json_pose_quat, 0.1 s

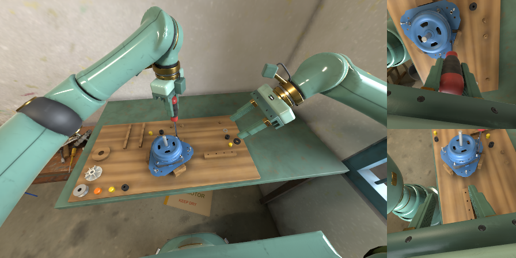R 401 -167 247, -1 71 -71, 100 1 -1, 58. L 504 23 240, 1 0 -100, 90 -43 1, 29. Base. Camera 162 -9 526, 65 -7 -75, -11 -99 0
{"right": {"position": [0.401, -0.167, 0.247], "rotation": [0.275, -0.650, -0.655, -0.268], "gripper": 0.058}, "left": {"position": [0.504, 0.023, 0.240], "rotation": [0.000, 0.847, 0.532, 0.004], "gripper": 0.029}, "base": [0.000, 0.000, 0.000]}

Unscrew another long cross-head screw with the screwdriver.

{"right": {"rotation": [0.274, -0.651, -0.655, -0.268]}, "left": {"position": [0.504, 0.023, 0.239], "rotation": [-0.001, 0.847, 0.532, 0.003], "gripper": 0.000}}
